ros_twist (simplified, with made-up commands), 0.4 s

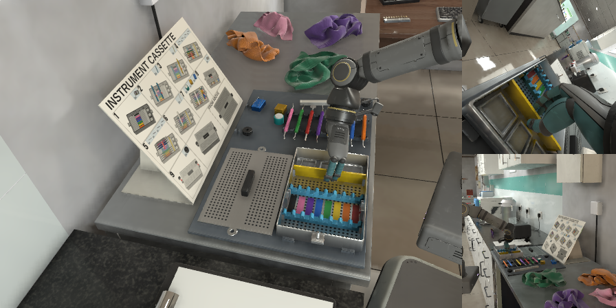R 382 204 37, 16 6 -99, -34 94 0, 17, tips 12 24 104, 18 54 105, 4 54 105. Base. Camera 189 779 642, 48 -57 -67, -82 -56 -11

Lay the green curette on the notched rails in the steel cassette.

twist: {linear: {x: 0.003, y: -0.001, z: 0.060}, angular: {x: 0.00, y: 0.00, z: -0.01}}
gripper: {position: 0.018}
thumb: {thumb_x: 0.000, thumb_y: 0.000, thumb_z: 0.000}
index: {index_x: 0.000, index_y: 0.000, index_z: 0.000}
middle: {middle_x: 0.000, middle_y: 0.000, middle_z: 0.000}
cmd_vel: {linear: {x: 0.000, y: 0.000}, angular: {z: 0.000}}
